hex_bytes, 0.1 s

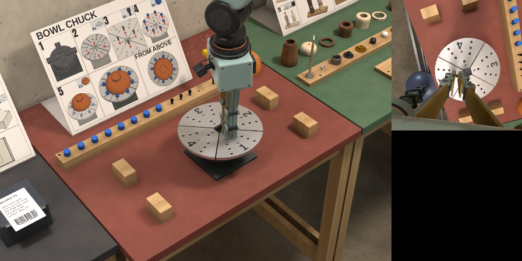R 57 1071 1243, 1 100 0, -22 0 98, 8. Camera 1192, -2 65 76, 100 3 0

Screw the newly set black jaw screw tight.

8018008007F17F69EFF47
